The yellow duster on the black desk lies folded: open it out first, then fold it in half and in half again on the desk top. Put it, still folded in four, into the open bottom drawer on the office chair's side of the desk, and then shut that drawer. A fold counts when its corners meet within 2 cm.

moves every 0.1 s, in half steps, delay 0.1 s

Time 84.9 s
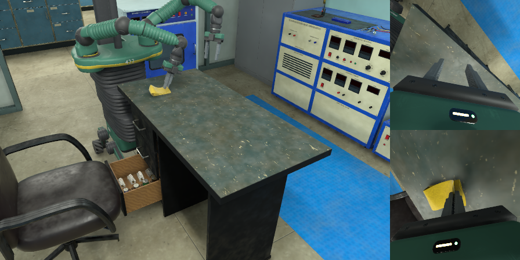C534 R457689649466593485585537537003e405602656 L524662695487597478587500451060e484587771

R500498503
R499498501
hold
hold
R497498500500500500511 L497496500500500500490
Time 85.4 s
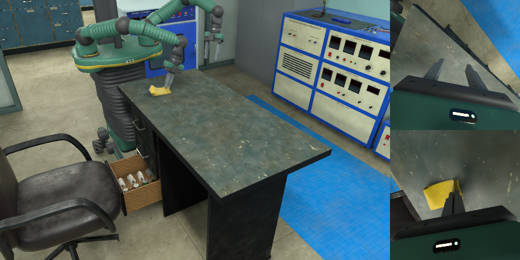C534 R458689649467593486585536537003e406602656 L524662695487597478587500451060e484587771

hold
hold
hold
R510492507505500487500e486490483
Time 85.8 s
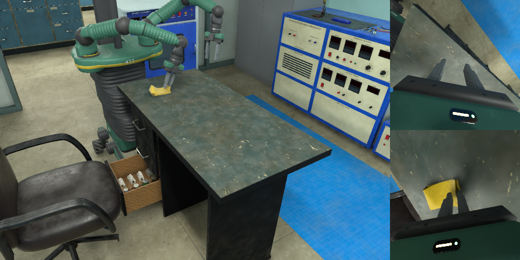C534 R458689649467593486585536537014e406602656 L524662695487597478587500451050e484587771

R532486522515500466500
R535470522519496457500 L490498496500498500500
R517446515518492461500 L478500488499492499500
R490430498515488469500 L462502478499486499500
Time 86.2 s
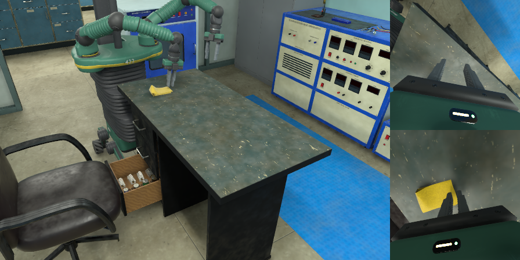C534 R464684653491599495590510543014e395592648 L522663694488597477588500453050e484586771

R465424481512484478500 L451504469497482500500
R444438462513486479500e399448449 L440506460497478500500e487480495
R429464449518492475500 L433508456497476500500e486476491
R419486439519496471500 L430508453497474500500e485470484
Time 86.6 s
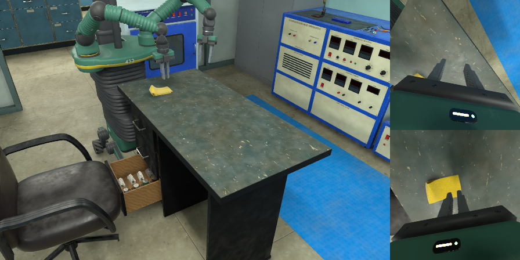C534 R452672644511599506585487550014e374579638 L509665685492596474595499469050e480581770

R415496434519498468500 L429508452497474500500
R415498434521500467500 L429510454497474500500
R417498436522500468500e354530451 L429510454497474500500
R417498436521500469500e354552457 L429508454496472501500
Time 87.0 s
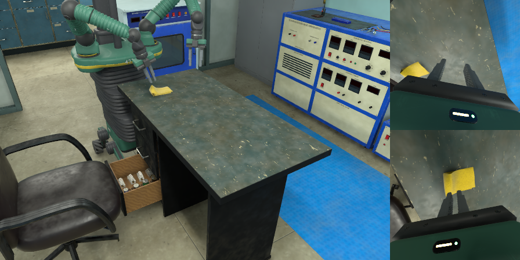C534 R435672631534592520579461547014e343579628 L494668675498596472599499488050e476572764

R417498436521500469500e357570465 L428508450496472501500
R421500440519500471500e366582475 L422510447497470500500
R429506446518500472500 L414512444497468500500
R436512450515500475500 L410514440496466501500
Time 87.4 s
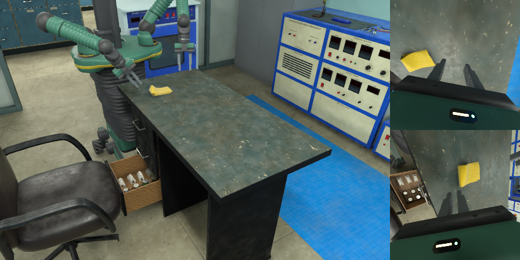C534 R419673618552580530568440541014e315594623 L478671663505595470599499511050e467562749

R440512455515500478500 L408514438496464501500
R443512458515500478500 L410512440497464500500e430470401
R446512458515500478500 L408512441496464498500e434482408
R446512458513500479500 L411512441494464500500
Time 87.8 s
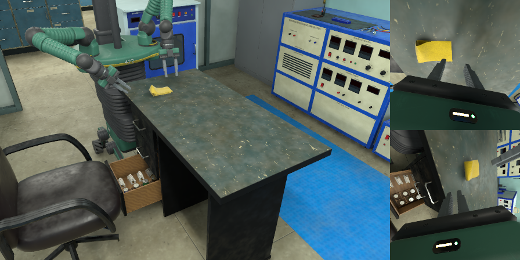C534 R409676610563568537558427535014e300612624 L461674652512595470594499534050e453555729

R446512458513500479500 L410512440496464501500
R457508469509500483500 L429510454496472501500
R479502487506500492500 L464504479
R497498500
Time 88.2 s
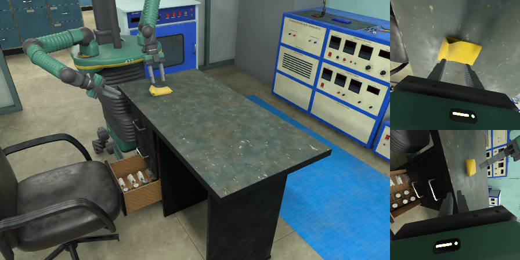C534 R400678603571557542549418529014e295623626 L447677642517594471586500551050e446556716

R504496504
hold
L499498501500500500500
hold
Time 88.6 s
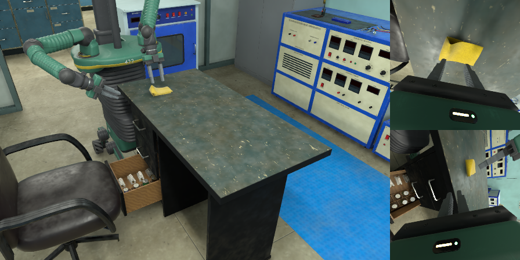C534 R400678603571557542549418529014e295623626 L447677642517594470586500551050e446556716

R501496501
hold
R503496503
hold
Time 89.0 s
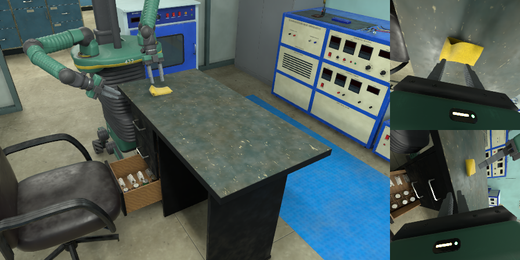C534 R400678603571557542550418529014e295622626 L447677642517594470586500551050e445556716

hold
hold
L512516522500506500510
L520534539500510500500
L515538533500508500500
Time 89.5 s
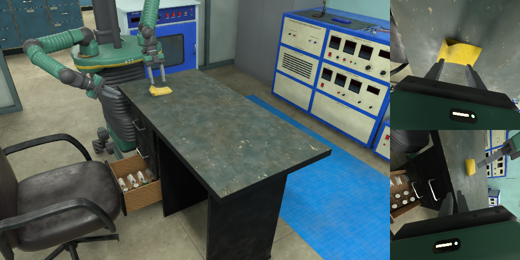C534 R400678603571557542549418529014e295622626 L449681646516594470588500548060e446556716

L502532514
L496526501
L492522497
L490520496
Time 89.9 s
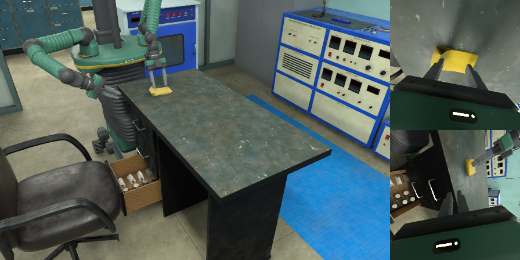C534 R400678603571557542550418529014e295622626 L449687647516594470589500547060e446558711

L487520495
L493518498
L496516498500504500500
L486510483500524500500
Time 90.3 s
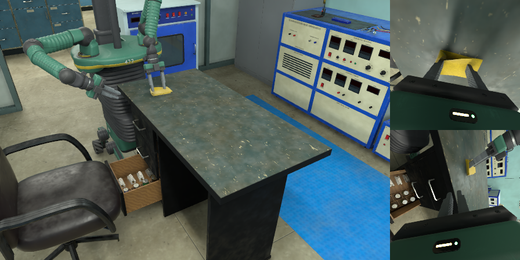C534 R400678603571557542549418529014e295622626 L447691646516594470589500546060e446561707

L471508464499548501500
L463506452500560503500e541526485
Re501508499 L463508450500562503500e556536486
L462508448500564503500e567546486
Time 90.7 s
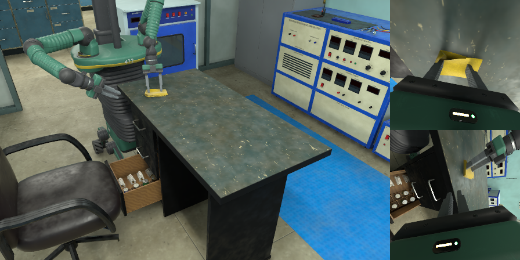C534 R400678603571557542549418529014e295623626 L441691638504594467600499510060e453565705

L462506451499564501500e572556486
L462508451499564501500
L462506451498562504500
L462506454498562504500
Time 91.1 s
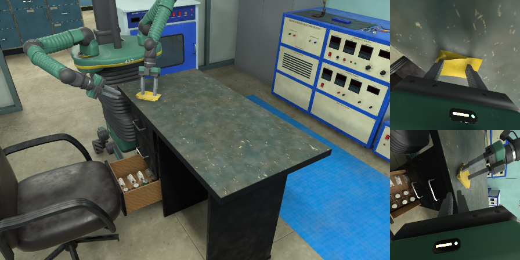C534 R400678603571557542550418529014e295623626 L433691628489594469594500465060e468577703

L462506454499562501500
L463508455499564501500
L461506457500562503500
L466500461500558503500
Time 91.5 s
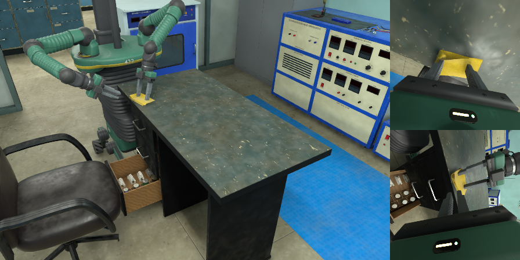C534 R400678603571557542550418529014e295623626 L426691619476594477570500428060e475592696

L470492468500550503500
L482472481500530503500e502530484
L494450497499508501500e504494507
L515434519497492500500e511464531
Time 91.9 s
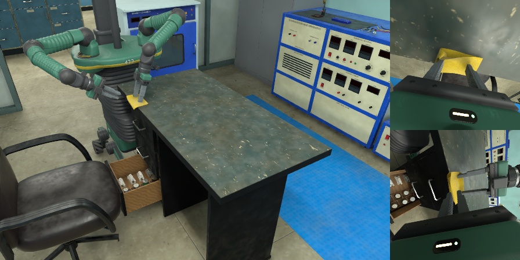C534 R400678603571557542550418529014e295623626 L422686614471594483552501415060e476598693

L530428535499482501500
L540428545500476503500
L545430548501474501500
L547432549500472500500
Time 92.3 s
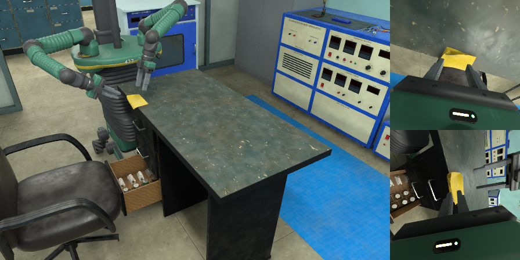C534 R401678603571557542549418529014e295623626 L429672622474594478565500424060e479586706

L547430552500472500500
L548428554501470501500e499454581
L554426557501470501500e496458583
L557426559501468501500e489458587
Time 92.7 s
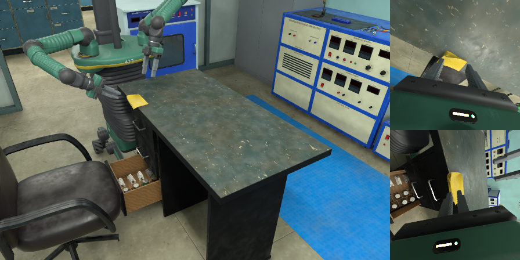C534 R400678603571557542549418529014e295623626 L440657632479594472580500439060e478574724

L559424562503466500500e482460589
L559422562501466501500
L562422562501466501500
L562424562501466501500
